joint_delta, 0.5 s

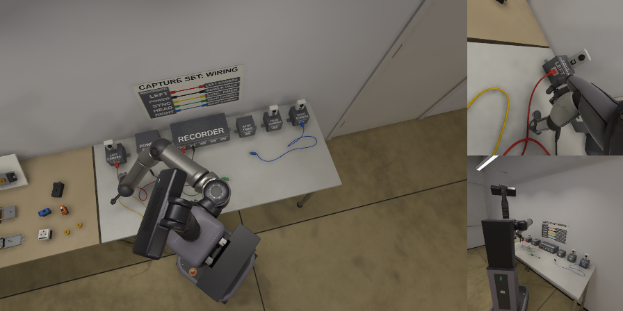R joints 93 8 45 85 54 58 -59, 536 -8 62, -1 -2 -100, 94 -35 0, 27, tips 14 12 92, 13 66 92, 6 36 62, -8 34 55. Torso joints 824. Base. Camera -131 36 1514, 21 -31 -93, -81 -59 1

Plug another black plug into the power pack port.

R508527543503660690701490t500506498i501491499m500500500r500500500 B500500500
